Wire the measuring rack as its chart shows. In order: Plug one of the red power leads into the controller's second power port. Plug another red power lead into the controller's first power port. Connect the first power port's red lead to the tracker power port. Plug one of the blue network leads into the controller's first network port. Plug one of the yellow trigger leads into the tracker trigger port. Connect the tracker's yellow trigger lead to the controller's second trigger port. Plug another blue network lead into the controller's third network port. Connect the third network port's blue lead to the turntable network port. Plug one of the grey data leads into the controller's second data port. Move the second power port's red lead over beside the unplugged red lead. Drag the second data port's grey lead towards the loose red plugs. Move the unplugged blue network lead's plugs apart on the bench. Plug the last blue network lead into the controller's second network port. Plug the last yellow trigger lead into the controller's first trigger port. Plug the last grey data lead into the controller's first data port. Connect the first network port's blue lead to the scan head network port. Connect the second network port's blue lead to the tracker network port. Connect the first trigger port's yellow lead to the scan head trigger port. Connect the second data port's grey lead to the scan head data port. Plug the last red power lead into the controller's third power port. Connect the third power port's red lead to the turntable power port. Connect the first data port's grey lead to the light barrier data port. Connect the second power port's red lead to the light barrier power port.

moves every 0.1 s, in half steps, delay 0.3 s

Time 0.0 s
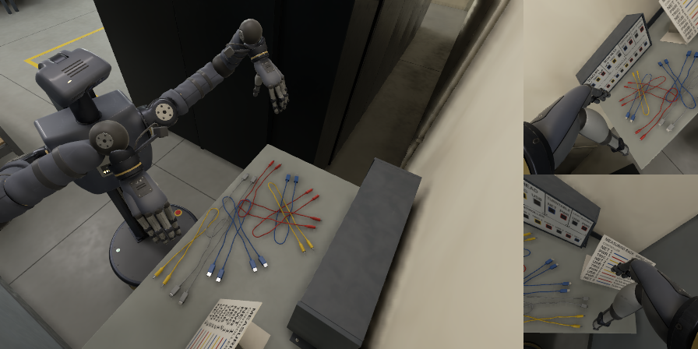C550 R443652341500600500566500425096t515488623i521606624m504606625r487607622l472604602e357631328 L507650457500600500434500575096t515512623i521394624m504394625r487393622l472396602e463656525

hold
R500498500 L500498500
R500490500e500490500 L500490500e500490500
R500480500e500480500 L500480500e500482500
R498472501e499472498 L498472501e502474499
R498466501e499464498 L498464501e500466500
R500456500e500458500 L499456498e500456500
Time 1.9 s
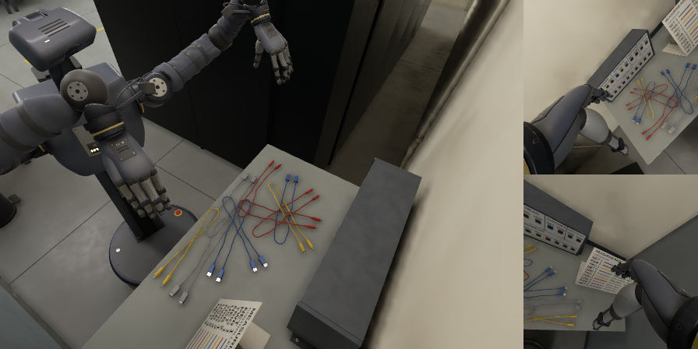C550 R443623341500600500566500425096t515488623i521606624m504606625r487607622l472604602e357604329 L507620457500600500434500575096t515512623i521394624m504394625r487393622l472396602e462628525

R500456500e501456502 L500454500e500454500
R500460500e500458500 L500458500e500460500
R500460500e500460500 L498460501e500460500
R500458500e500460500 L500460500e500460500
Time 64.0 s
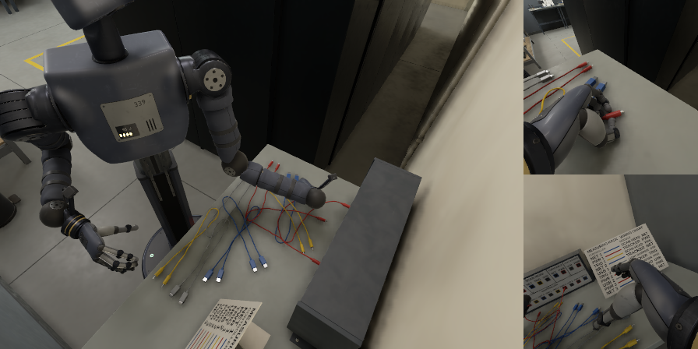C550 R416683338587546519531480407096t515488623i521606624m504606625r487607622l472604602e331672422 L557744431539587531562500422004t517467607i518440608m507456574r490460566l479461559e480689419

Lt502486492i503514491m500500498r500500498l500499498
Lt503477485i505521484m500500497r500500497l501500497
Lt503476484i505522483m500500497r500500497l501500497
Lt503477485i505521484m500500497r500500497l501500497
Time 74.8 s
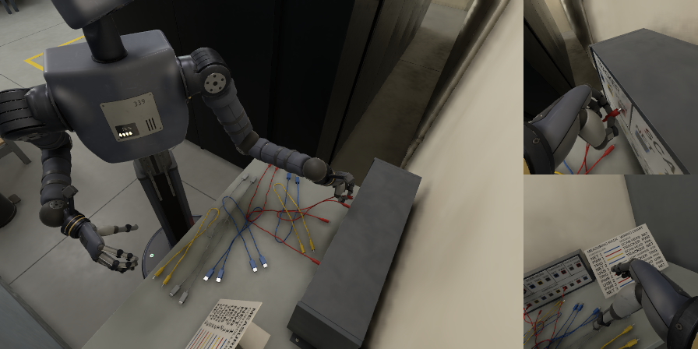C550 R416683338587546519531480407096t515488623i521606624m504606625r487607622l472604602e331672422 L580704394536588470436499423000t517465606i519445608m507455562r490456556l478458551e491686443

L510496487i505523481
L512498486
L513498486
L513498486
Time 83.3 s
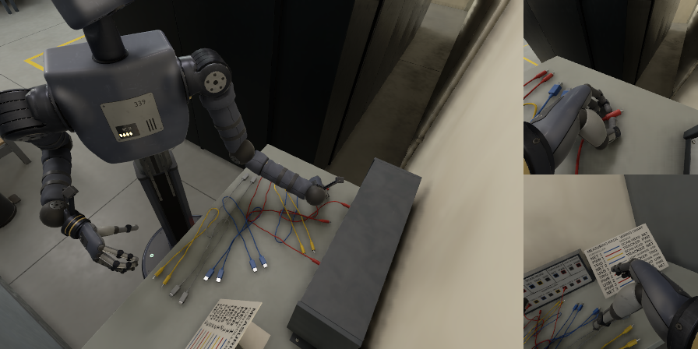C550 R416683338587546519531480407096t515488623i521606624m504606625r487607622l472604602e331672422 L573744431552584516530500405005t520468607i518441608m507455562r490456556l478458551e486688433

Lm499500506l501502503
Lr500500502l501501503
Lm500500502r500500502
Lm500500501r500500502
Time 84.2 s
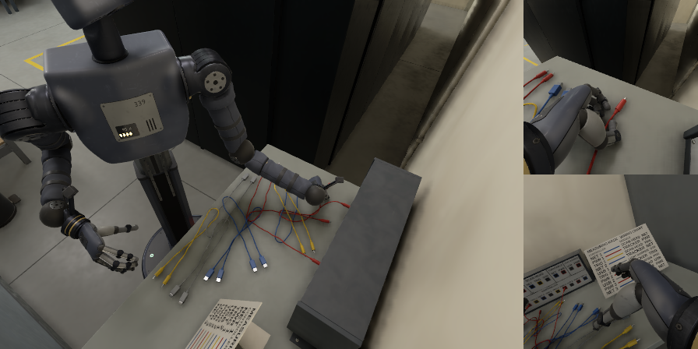C550 R416683338587546519531480407096t515488623i521606624m504606625r487607622l472604602e331672422 L573744431552584516531500405012t518472607i517434608m506457574r490459564l479461559e486688433

L509490507499468503500r500500501
L509490507499466503500
L510492509499466503500e541480452
L510498509499466503500e540476446
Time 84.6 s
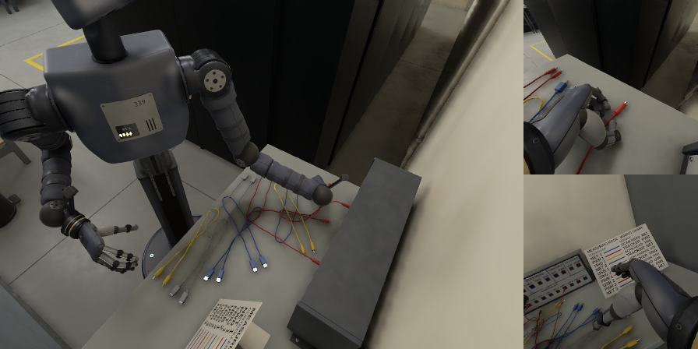C550 R416683338587546519531480407096t515488623i521606624m504606625r487607622l472604602e331672422 L574743433548585524545500411012t518472607i517434608m506457574r490460565l479461560e490687429

L509504505499466503500e548472454
L509506505498466501500e554466468
L509506507496468502500
L507508506498476501500
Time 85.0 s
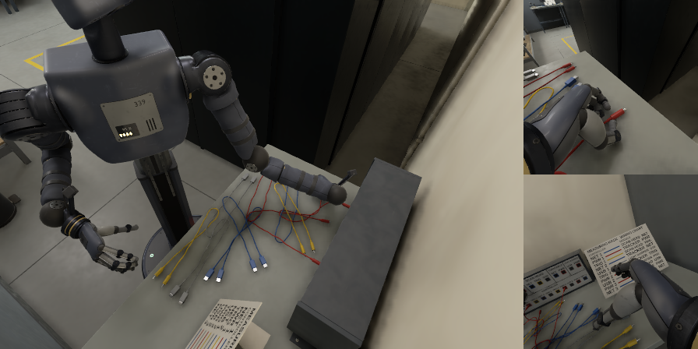C550 R416683338587546519531480407096t515488623i521606624m504606625r487607622l472604602e331672422 L576742435538586534567500425012t518472607i517434608m506457574r490460566l479461560e499683419

R503500501 L503502501500500500500
hold
hold
hold
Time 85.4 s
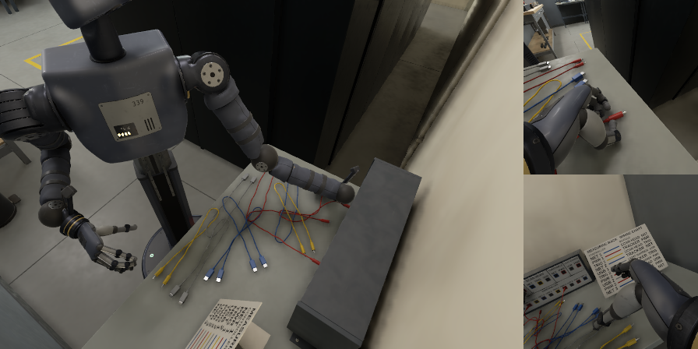C550 R415683338587546519531480407096t515488623i521606624m504606625r487607622l472604602e331672422 L576742436533586539577499436012t518472607i517434608m506457574r490460566l479461560e507678415

hold
L502500499500508500500
L503500501500518500500
L501500502500522500500
L501500502501520502500
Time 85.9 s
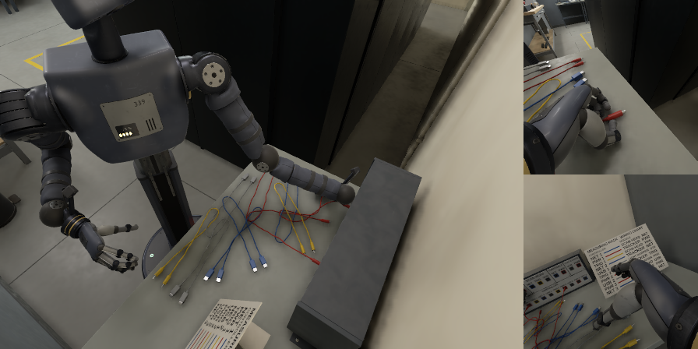C550 R416683338587546519531480407096t515488623i521606624m504606625r487607622l472604602e331672422 L576743436533586538576500436012t518472607i517434608m506457574r490460566l479461560e507678415

L499506503501514502500
L501510502500508500500
L500508500
L500504500
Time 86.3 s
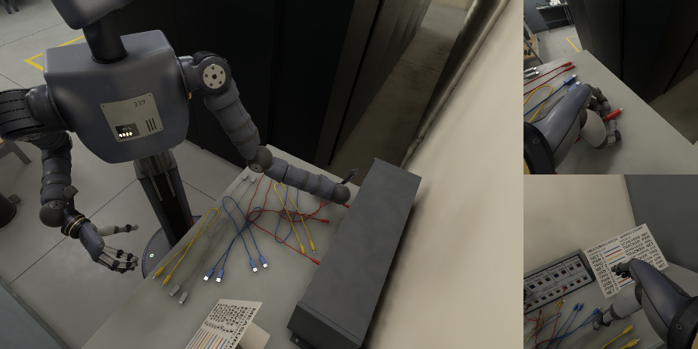C550 R416683338587546519531480407096t515488623i521606624m504606625r487607622l472604602e331672422 L577743436537586533566500425012t518472607i517434608m506457574r490460566l479461560e502681417

hold
Lt500496500i501504500
Lt500495500i501505500
hold
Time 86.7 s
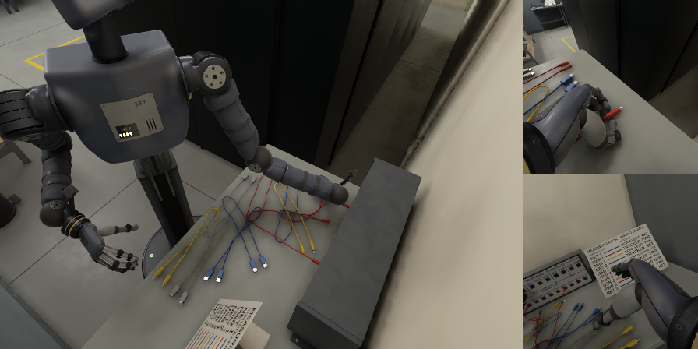C550 R416683338587546519531480407096t515488623i521606624m504606625r487607622l472604602e331672422 L577744436538586533564500423012t518472607i517434608m506457574r490460566l479461560e501682418

Li500505500
Li500505500
Lt499498500i500505500
Lt499497500i500505500
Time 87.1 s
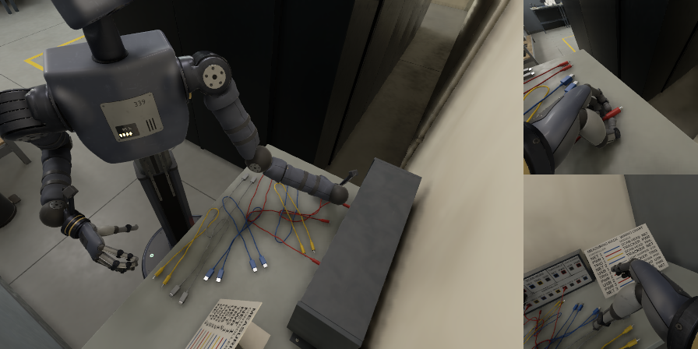C550 R416683338587546519531480407096t515488623i521606624m504606625r487607622l472604602e331672422 L577745436538586532564500424005t518468607i518438608m506457574r490460566l479461560e501682418

Lt500497498i501504498
Lt501489493i502511492m500500498r500500497l501499498
Lt502481488i504518487m500500497
Lt502483491i504516490m500500497r500500497l501500497
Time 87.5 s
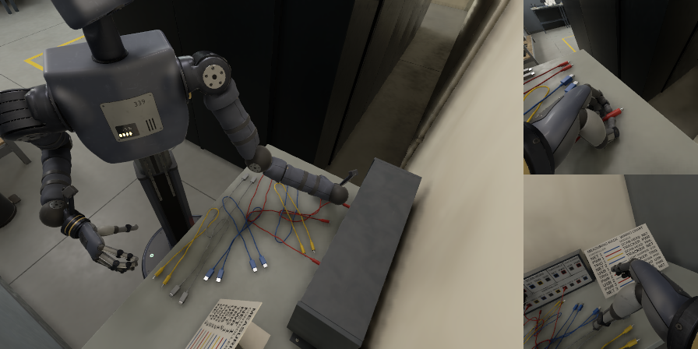C550 R416683338587546519531480407096t515488623i521606624m504606625r487607622l472604602e331672422 L577744436538586533564500424002t518466607i518443609m506457574r490460566l479461560e501682418

Lt502489494i503512493m500500497r500500497l501500497
Lt501491496i502510495m500500497
Lm500500497r500500497l500500498
Lm500500497r500500497l500500498
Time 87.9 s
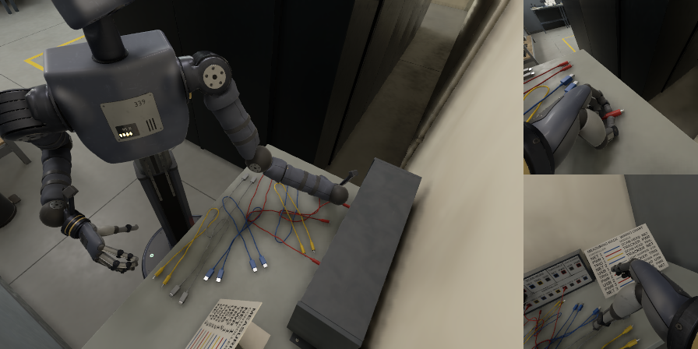C550 R416683338587546519531480407096t515488623i521606624m504606625r487607622l472604602e331672422 L577745436538586533564500424000t517464605i519444608m506457571r490460563l479461557e501682418

hold
Lt501490495i502511494m500500497r499499497l500499498
hold
hold
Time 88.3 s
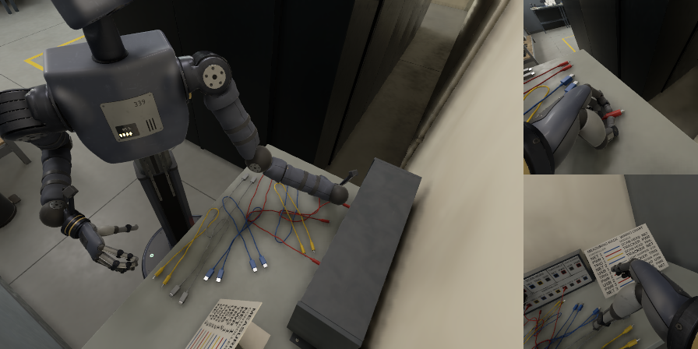C550 R416683338587546519531480407096t515488623i521606624m504606625r487607622l472604602e331672422 L577745436538586533564500424000t517465606i519444608m506456567r491460559l479461554e501682418

L500468500500502500500m500499498r500499498l500499499
L499432498500506500500
L495404493501518497500e454520509
L490392487502532495500t502488493i503513491r500498499l500499499
L480402478503546497500t502485492i503515490
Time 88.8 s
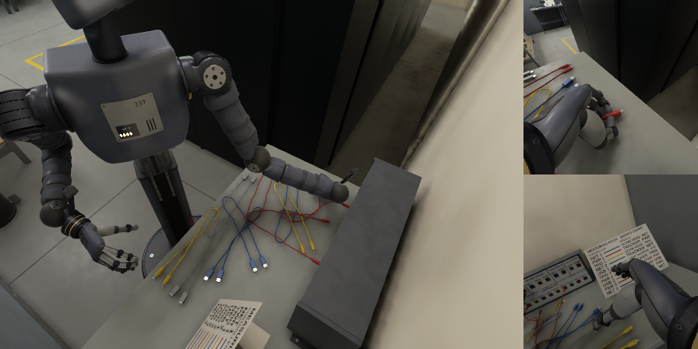C550 R416683338587546519531480407096t515488623i521606624m504606625r487607622l472604602e331672422 L577742436538586532564500423000t517465606i519444608m506456564r490459557l478459552e500682418

L471424469501554497500t503483490i504517488
L465448465502556499500t503481488i504519486
L466462462502556499500t504479486i505521484
L467470458502556499500t504478485i505522483e445510554
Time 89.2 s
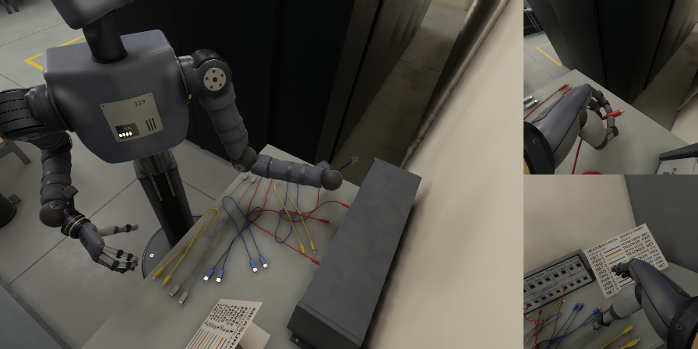C550 R416683338587546519531480407096t515488623i521606624m504606625r487607622l472604602e331671422 L574719432548585521541499409000t517464606i519444608m506455563r490457556l478458551e489687423

L469472452501558502500t504476484i505523482e454504556
L473470446501558502500e468500548
L482470436501556502500t504478486i505522484e492496547
L495470417501552506500t503480487i504520485m500499499e531492537
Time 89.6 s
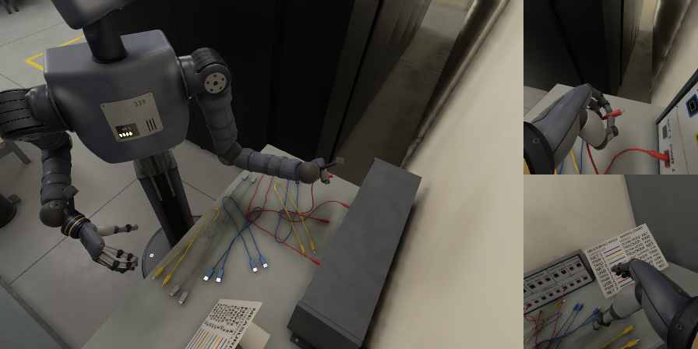C550 R416683338587546519531480407096t515488623i521606624m504606625r487607622l472604602e331672422 L567711422552585500500500400000t517464606i519444608m506455563r490457556l478458551e475690433

L509470405503548507500e564488523
L525480420502532506500t504477485i505522483e561492496
L532494447502516504500t504476483i505523481e537498469
L524498470499508503500t504478485i505522483e516500471
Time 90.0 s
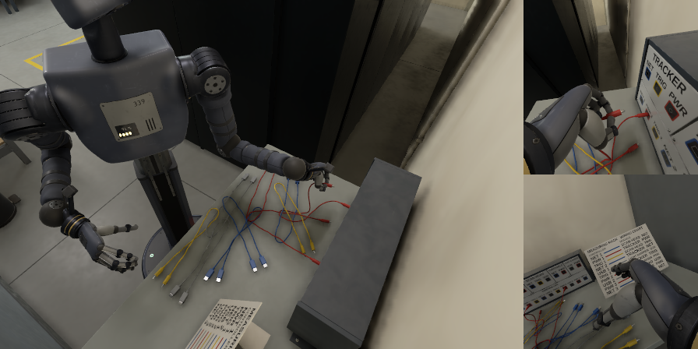C550 R416683338587546519531480407096t515488623i521606624m504606625r487607622l472604602e331671422 L564704406545587480460500408000t517464606i519444609m506455562r490457556l478458551e474690443

L509500485t503482489i504518487l500500499
L503500497t502486492i503515490m500500499r499499499l500499499
Lt502489494i502512492l500500499
hold
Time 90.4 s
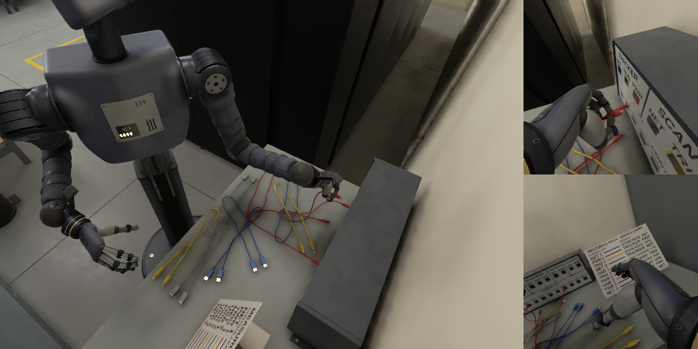C550 R416683338587546519531480407096t515488623i521606624m504606625r487607622l472604602e331672422 L569703395540588476449500414000t517464606i519444609m506454562r490457556l478458551e483689439

Li501512492m500500501r500501500l501501501
hold
hold
hold
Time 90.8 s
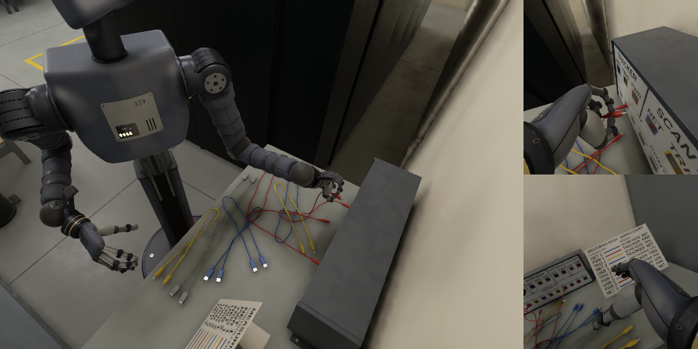C550 R416683338587546519531480407096t515488623i521606624m504606625r487607622l472604602e331671422 L569703395540588476449500414000t516465607i524445608m506454561r489456555l477458550e483689438

hold
L512500503502490499500
L525502509502482499500
L532504508502478499500
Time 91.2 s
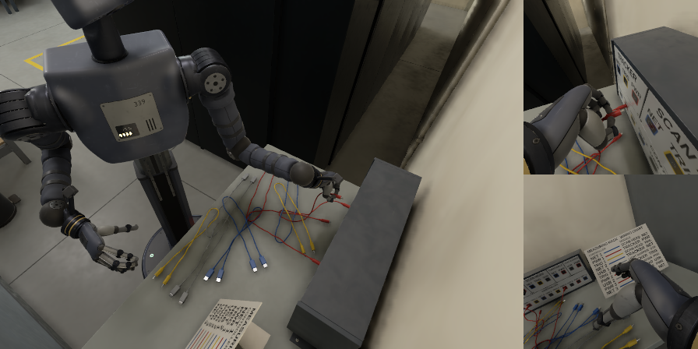C550 R416683338587546519531480407096t515488623i521606624m504606625r487607622l472604602e331671422 L569703395540588476449500414000t517465606i519444608m506454562r490457555l478458551e483689438

L530504509504480498500
L518502506502488499500
L507500501
L507498497500498500500
